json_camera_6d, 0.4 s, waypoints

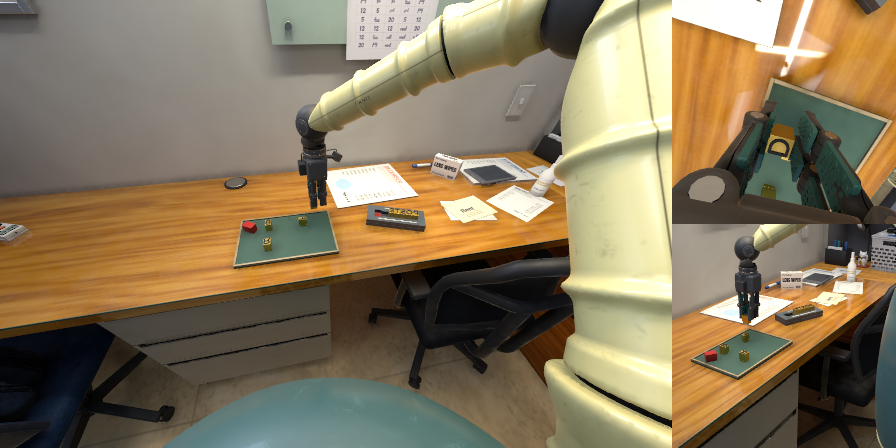R -60 -84 720, -1 74 67, 23 66 -72, 25. Camera 511, 0 -75 -67
{"arm": {"position": [-0.060, -0.084, 0.720], "rotation": [0.973, -0.152, 0.175, 0.232, 0.656, -0.718], "gripper": 0.025}}

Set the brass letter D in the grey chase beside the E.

{"arm": {"position": [-0.007, -0.092, 0.714], "rotation": [0.607, -0.533, 0.590, 0.795, 0.409, -0.449], "gripper": 0.000}}
